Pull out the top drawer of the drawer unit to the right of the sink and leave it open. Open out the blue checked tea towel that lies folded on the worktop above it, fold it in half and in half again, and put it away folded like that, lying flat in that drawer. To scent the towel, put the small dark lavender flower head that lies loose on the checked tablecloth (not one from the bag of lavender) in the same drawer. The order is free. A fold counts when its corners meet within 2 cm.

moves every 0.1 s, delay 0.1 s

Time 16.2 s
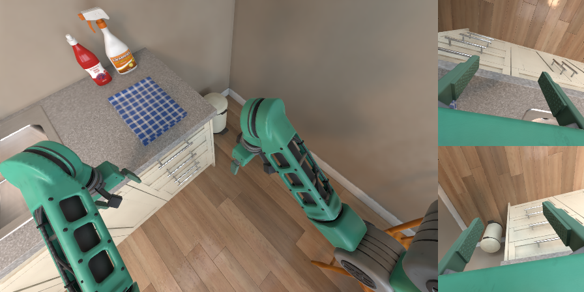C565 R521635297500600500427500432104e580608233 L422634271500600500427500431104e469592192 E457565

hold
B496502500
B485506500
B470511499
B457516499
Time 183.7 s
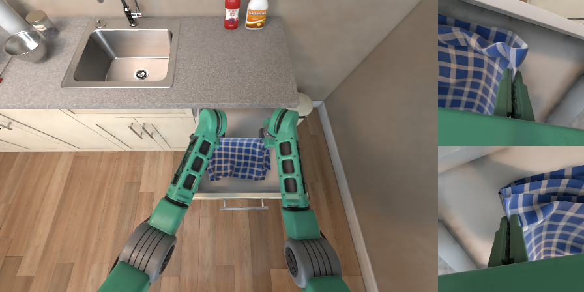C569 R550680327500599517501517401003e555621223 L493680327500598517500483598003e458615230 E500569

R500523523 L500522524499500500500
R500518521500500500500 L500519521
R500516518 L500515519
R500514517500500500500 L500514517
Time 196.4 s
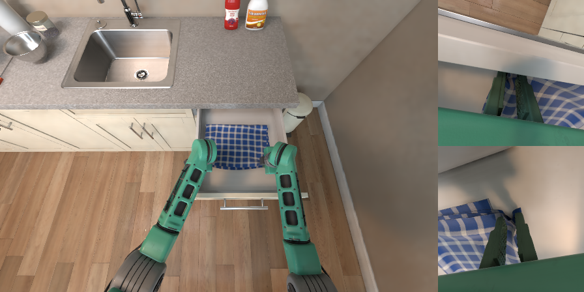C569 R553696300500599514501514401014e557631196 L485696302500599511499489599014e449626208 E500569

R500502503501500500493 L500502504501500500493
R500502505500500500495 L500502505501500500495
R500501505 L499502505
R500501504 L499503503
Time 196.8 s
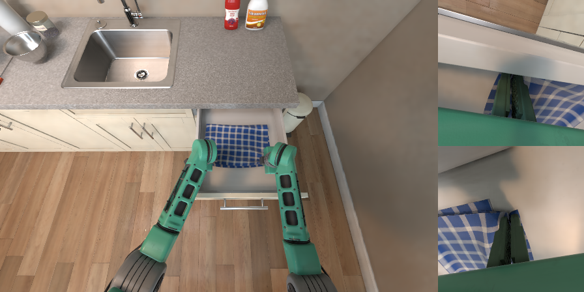C569 R553697301500599515501515401003e557631198 L486697304500599513499487599004e449626208 E500569

hold
hold
R500501500500500500490
hold
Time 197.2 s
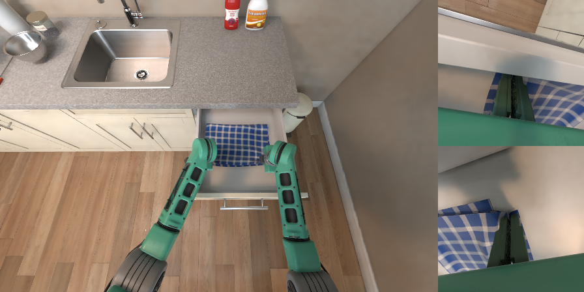C569 R553697302500599515501515401003e557631198 L485697304500599513499487599004e449626209 E500569

hold
R501492503500501500500 L500493502
R502484506 L500485505500501500500
R502477509500502500500 L501478508500502500500
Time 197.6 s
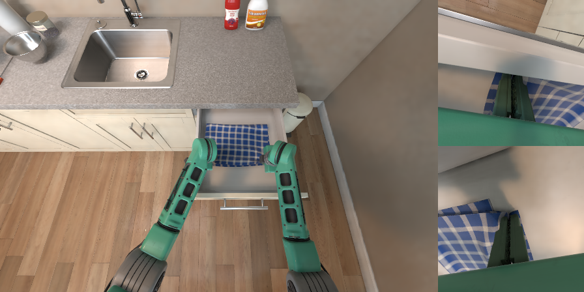C569 R553695302500599515500515401003e557630199 L486695304500599513499487599003e449626210 E500569

R502477508499502500500 L501477509501502501500
R502478507499502500500 L502478508
R502480506 L502480507500502500500
R502487504499501500500 L501487505500501500500
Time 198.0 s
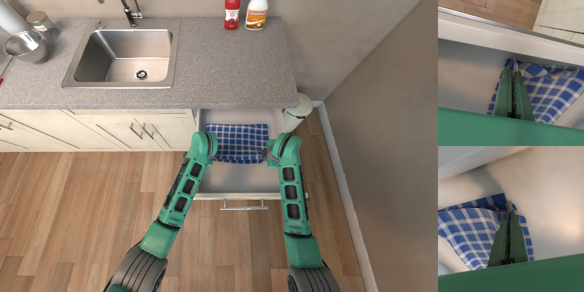C569 R554686306500599514497514401003e557629203 L486686308500599514502486599003e450624212 E500569

hold
R500500500 L500500499
hold
hold
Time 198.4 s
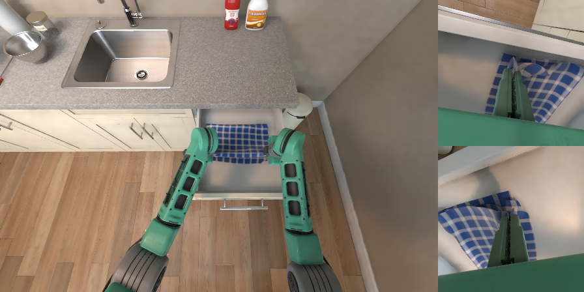C569 R555684306500599514497514401003e557628204 L486684308500599513502487599003e451623212 E500569

hold
hold
R500497500 L500498500
R500490500e500491499 L500491500e500491500
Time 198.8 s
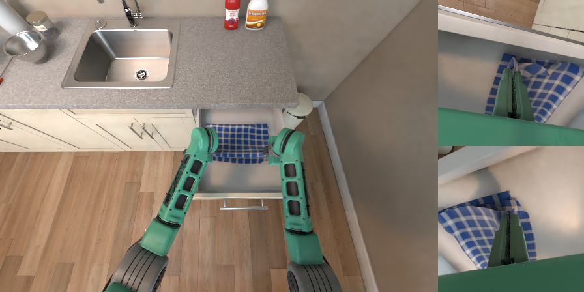C569 R554684306500599514497514401003e557628204 L486684308500599513502487599003e451623212 E500569

R500482500e500482499 L500482500e500482500
R500475500e500476500 L500474501e500476500
R500473500e500477500 L500473500e500476500
R500475500e500477500 L499475500e500477500
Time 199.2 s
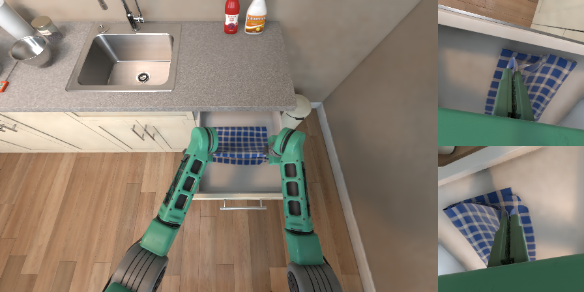C569 R554682306500599514497514401003e557628204 L486682309500599514502486599003e451623212 E500569

R500477500e500477500 L499477499e500477500
R500478500e500477500 L500478500e500478500
R501480500e500478499 L500480500e500478500
R501488500e500481499 L500488500e500481500
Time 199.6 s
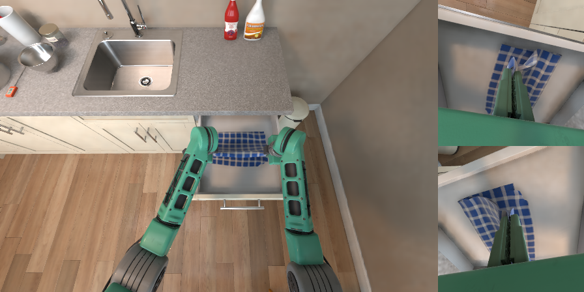C569 R555682307500599514497514401003e557628204 L486682309500599514502486599003e451623212 E500569

hold
hold
hold
hold
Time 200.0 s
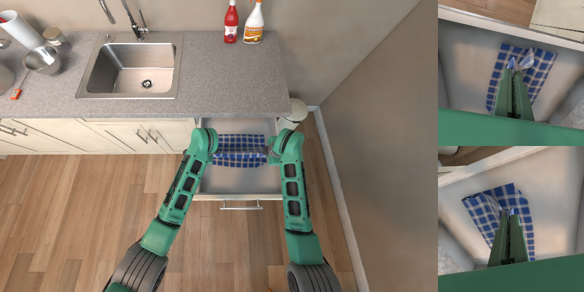C569 R555684306500599514497514401003e557628204 L486684308500599513502487599003e451623212 E500569

hold
R501481505501500500500 L501481505501500500500
R501463511502499500500 L501463510502500500500
R502452516503499500500 L502451514503500500500
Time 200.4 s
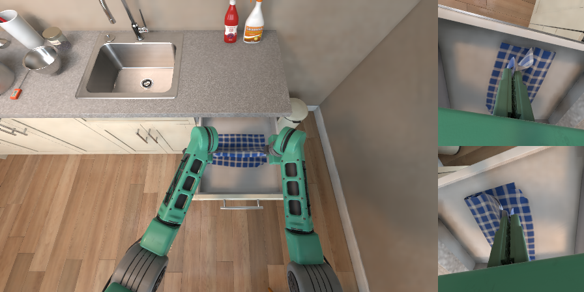C569 R555677308500599515497515401003e557627205 L487677310500599515502485599003e451622214 E500569

R502454514503499500500 L501454512502499500500
R501454509 L502454508502499500500
R501453506502499500500 L502453505503499500500
R502452504503499499500 L502452502503500500500
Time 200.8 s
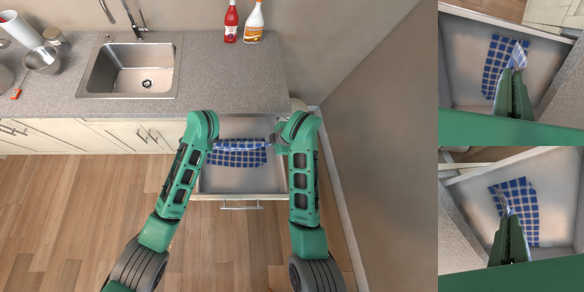C569 R555658313500598519499519402003e557623210 L487658314500598519501481598003e452618217 E500569

R502453500503499500500 L501454498503500500500
R501453497503500500500 L501453496
R501453496502500500500 L501453495502499500500
R501454494502500500500 L502454493503499500500
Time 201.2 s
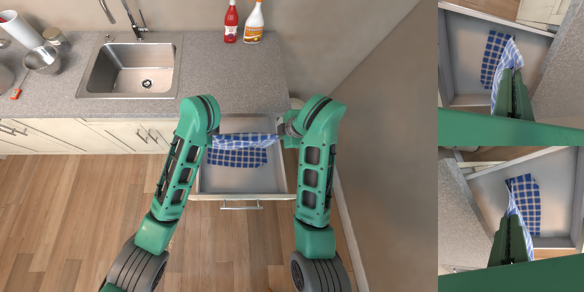C569 R556639312500597524499524403003e557619212 L488639313501597523501477597003e453613218 E500569

R501454493502499500500 L501455492503499501500
R502455490502499499500 L501454490502499501500
R502456489502499499500 L501455488502500500500
R501464488502500500500e500481494 L501464486502500500500e501492498
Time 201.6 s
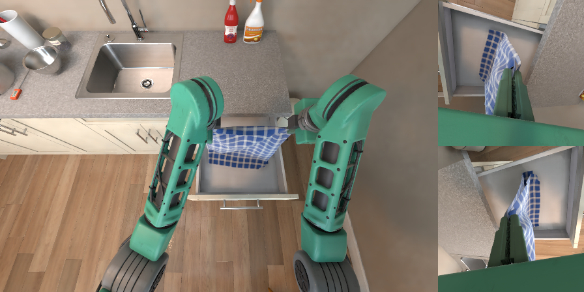C569 R556620308500596527501527404003e557612213 L488620309500596527500473596003e454607218 E500569

R500471486502500500500 L501472485
R501477484 L501477484501500500500
R501480481501500500500 L500480482501500500500
R501482479501500500500 L501482479501500500500
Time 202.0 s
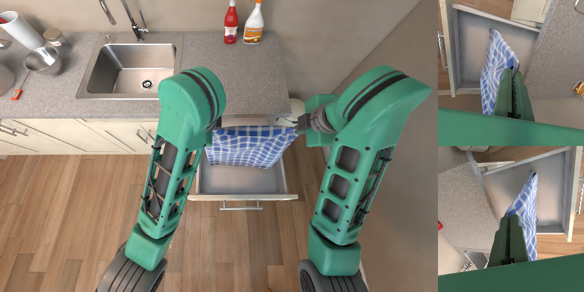C569 R557611302500596529500529404003e557608209 L488611302500596529500471596003e454605215 E500569

R501483478501500500500 L501483478501500500500
R501484477501500500500 L501484477501500500500
R501485479501500500500 L500485479501500500500
R500490486 L501490486
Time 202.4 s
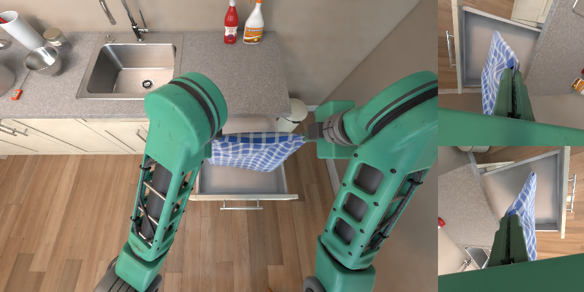C569 R557604293500595531500531405003e557605201 L489604293500595531500469595003e453602209 E500569

hold
R500500500500500500500
hold
hold
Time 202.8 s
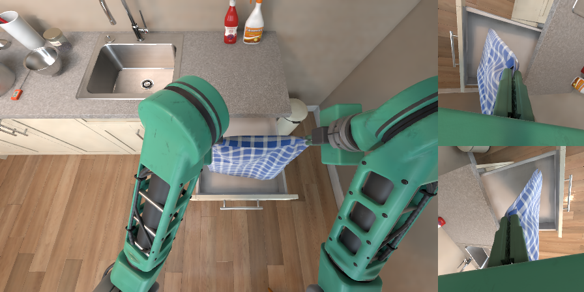C569 R557603292500595531500531405003e557604200 L489603292500595531500469595003e452602208 E500569

hold
hold
hold
hold
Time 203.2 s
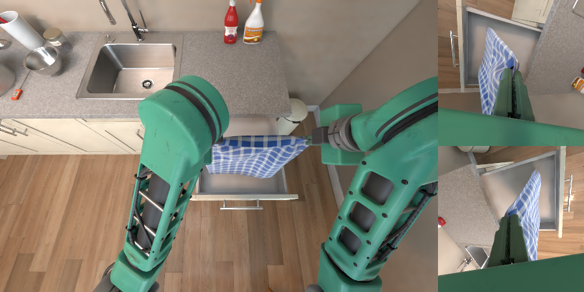C569 R557603292500595531500531405003e557604200 L489603292500595531500469595003e452602208 E500569

hold
hold
hold
hold
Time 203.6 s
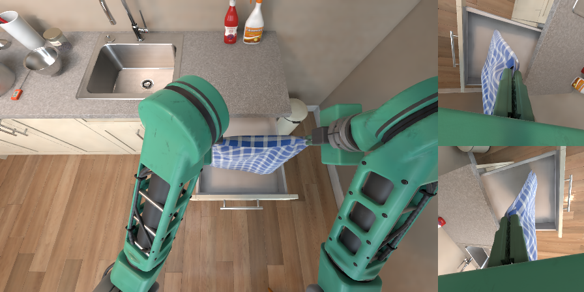C569 R557603292500595531500531405003e557604200 L489603292500595531500469595003e452602208 E500569

hold
hold
hold
hold
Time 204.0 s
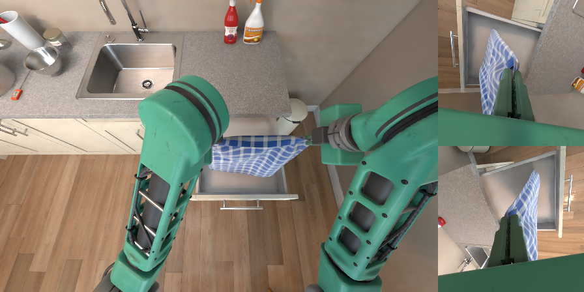C569 R557603292500595531500531405003e557604200 L489603292500595531500469595003e452602208 E500569

hold
hold
hold
hold
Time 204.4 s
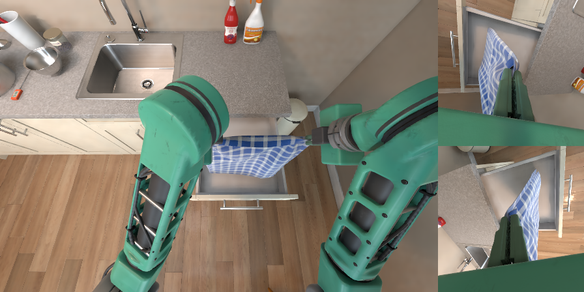C569 R557603292500595531500531405003e557604200 L489603292500595531500469595003e452602208 E500569

hold
hold
hold
hold
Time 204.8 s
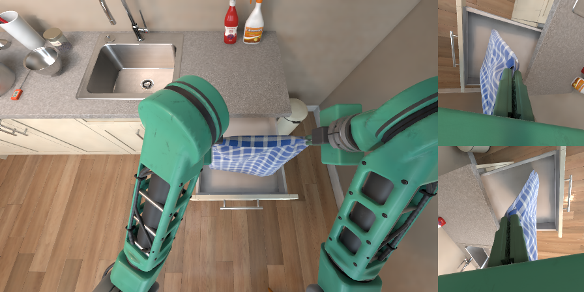C569 R557603292500595531500531405003e557604200 L489603292500595531500469595003e452602208 E500569

hold
hold
hold
hold
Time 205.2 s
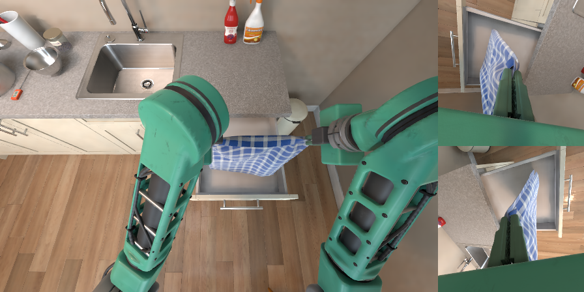C569 R557603292500595531500531405003e557604200 L489603292500595531500469595003e452602208 E500569

hold
hold
hold
hold
R500508501 L499509501e498503495
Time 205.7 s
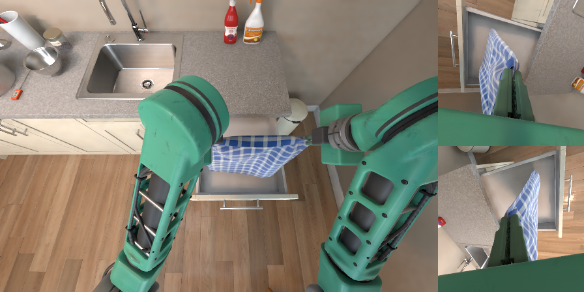C569 R557603292500595531500531405003e557604200 L489603292500595531500469595003e452602208 E500569

R500517504e500507500 L499518503500499501500e498511497
R500521510 L499523508
R500518516500500500500e500505503 L500518516e502510508
R500517522e500500503 L500517522e502504510
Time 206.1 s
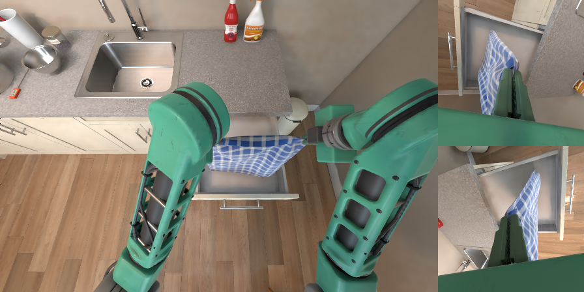C569 R557609295500595530500530405003e557606201 L489609295499595530500470595003e452604209 E500569

R500517524499500500500 L499518524499500500500
R500517526 L500518525
R500517527 L500518527499500500500
R500519527500500500500 L500519527
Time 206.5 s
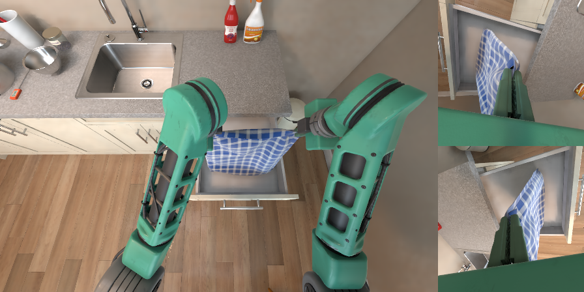C569 R557617305500596529500529404003e557606207 L489617305499596529499471596003e454606214 E500569

R500521529499500500500 L500521529499500500500
R500521531499500500500 L499521530499500499500
R500521531499500500500 L499521531499500499500
R500521530 L499521530499500500500
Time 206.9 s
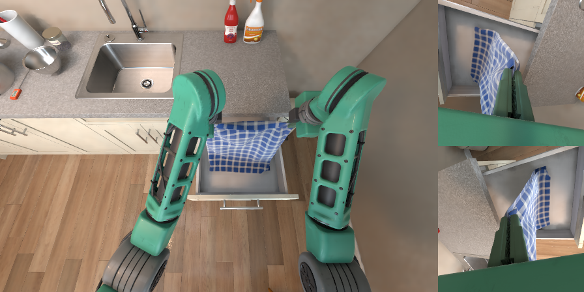C569 R557625317500596527500527404003e557607216 L488626317500596527499473596003e455607222 E500569

R500522530499500500500 L500522530499500500500
R500522529 L500522529499500500500
R500522529499500500500 L499522529
R500523529 L500523529499500500500
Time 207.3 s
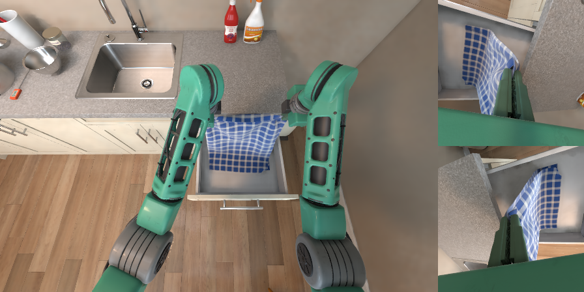C569 R557634329500597525500525403003e557607225 L488634329499597525499475597003e457606230 E500569

R501524529 L500525529
R500525527499500500500 L500525528499500500500
R500527525 L499527526
R500527525499500500500 L499527524499500500500
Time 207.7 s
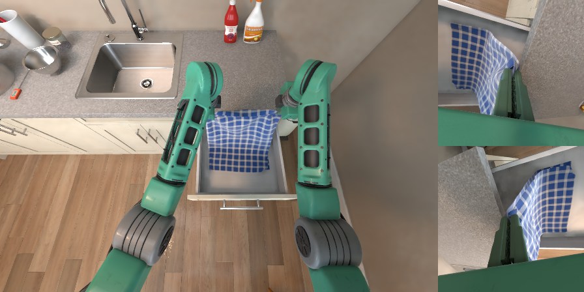C569 R557644340500597523500523403003e557605234 L488645340499597523499477597003e458603238 E500569

R501529523 L500529523
R501528521499500499500 L500529521499500499500
R500529519 L500529519
R499528517 L499528516
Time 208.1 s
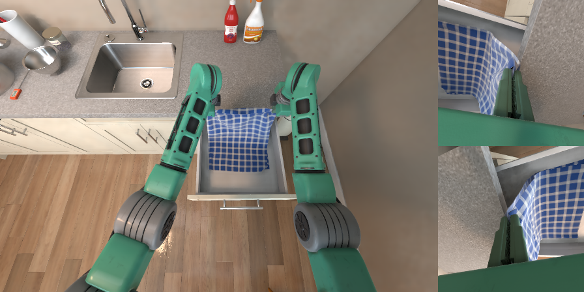C569 R557656349500598521500521402003e557603242 L488657349500598521499479598003e459599246 E500569

R500527513 L500526513500500500500
R501526510 L500526511
R501524509500499500500 L500524510
R501516506e501503506 L500517506e501494506
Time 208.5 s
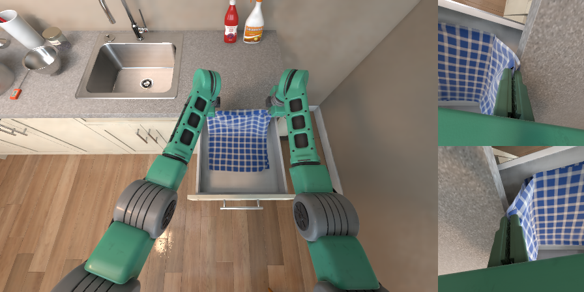C569 R557667354500598521500521402003e557602246 L488667354499598520499480598003e460595251 E500569

L500507502
hold
R500500500
hold
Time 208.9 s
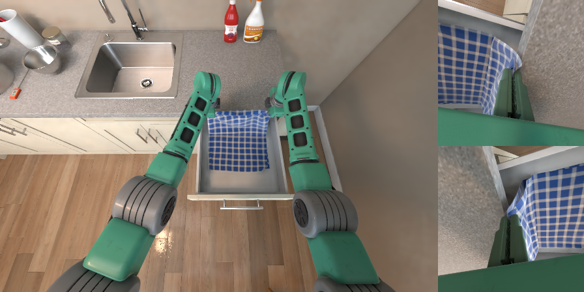C569 R557668355500598521501521402003e557602247 L488668354500598521499479598003e460594251 E500569

R500502498 L500501499
R500508490 L501508491500501500500
R501516482 L502514482
R501520476 L502519476
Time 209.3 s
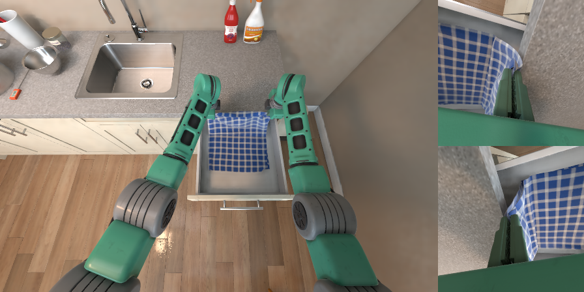C569 R557671351500598521501521402003e557606243 L488671351500598521500479598003e460599248 E500569

R501520476499501500500 L501519476
R501519476 L501519476499500500500
R500521474498500501500 L501520474
R501522472 L501521473
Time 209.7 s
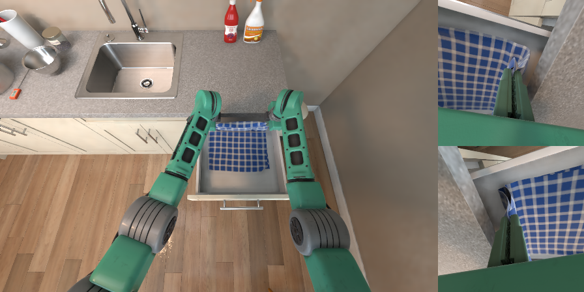C569 R557679341500598520500520402003e557614234 L489679341500598520500480598003e458608239 E500569

R501521473498500500500 L500522472498500500500
R501520473 L500521473
R500519476 L500519476
R500512484499500500500 L500512484499500500500
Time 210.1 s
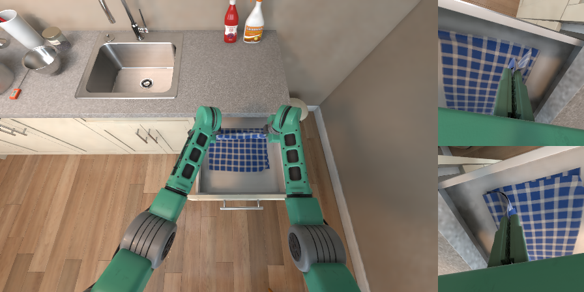C569 R557687330500598518500518402003e557620224 L489687330500598518500482598003e456616230 E500569

hold
hold
L500500501
hold
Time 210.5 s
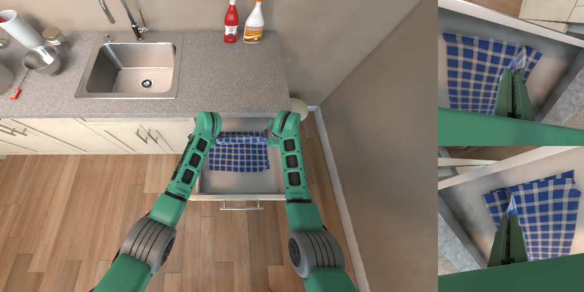C569 R557688329500598517500517402003e557621223 L489688329500598518500482598003e456617229 E500569

hold
hold
R501508491 L501507491
R501516482499500500500 L501516482499500500500
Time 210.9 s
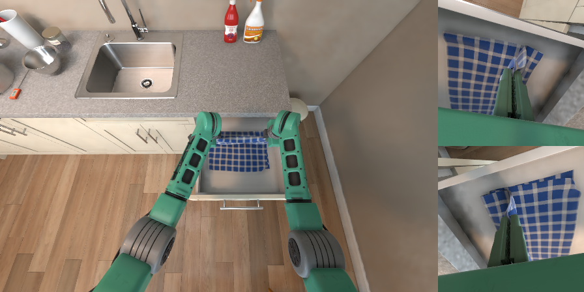C569 R558689328500598518500518402003e557621222 L489689328500598518500482598003e456617228 E500569

R501522474 L501522474
R501520476 L502521476499500500500
R501519479499500500500 L502519479499500500500
R501520479 L502520478
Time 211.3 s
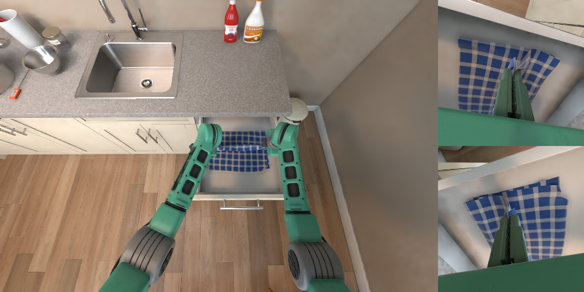C569 R558697318500599516500516401003e557625214 L490697318500599516500484599003e454622221 E500569

R501519479498500500500 L501518479499500500500
R501518479 L501518479498501500500
R501517481498500500500 L501517481498500500500
R501517483 L500517482498500500500
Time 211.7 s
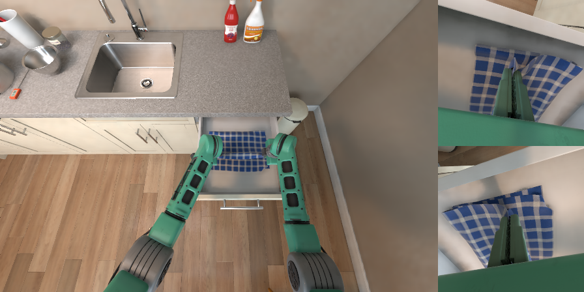C569 R558705310500599514500514401003e558628208 L490704310500599514500486599003e453625216 E500569

R501516484498500500500 L500516484
R500514486 L500514487498500500500
R500512490499500500500 L500512491
R500511493499500500500 L500510493499500500500
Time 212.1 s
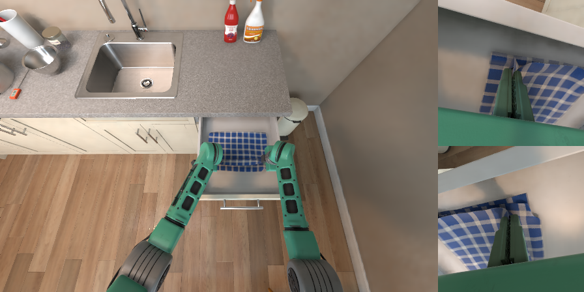C569 R558711305500599512500512401003e558629204 L490711304500599512500488599003e452627213 E500569

R500510494 L500510494499500500500
R500509495499500500500 L500510494
R500506496 L500506497
hold
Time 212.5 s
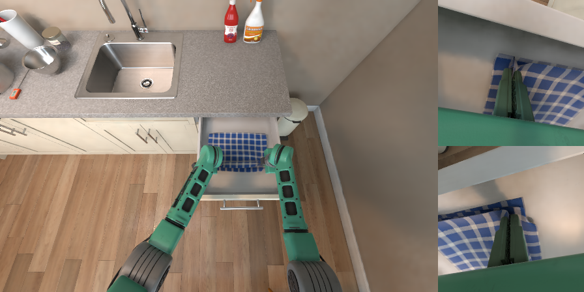C569 R558713303500599511500511401003e557630204 L490714302500599511500489599003e452627212 E500569

L499502498
R500501500
hold
hold
